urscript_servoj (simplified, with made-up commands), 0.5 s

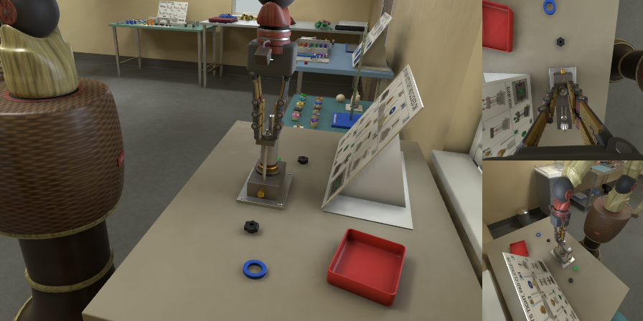R joints 19 16 31 88 0 44 -93, 580 -186 979, 0 0 -100, -96 28 0, 22. Torso joints 256. Base. Camera 495 -913 1263, 4 89 -44, 100 -3 3
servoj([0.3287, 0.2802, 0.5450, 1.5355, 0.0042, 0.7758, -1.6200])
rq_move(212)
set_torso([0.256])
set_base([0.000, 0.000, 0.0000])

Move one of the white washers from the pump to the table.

rq_move(236)
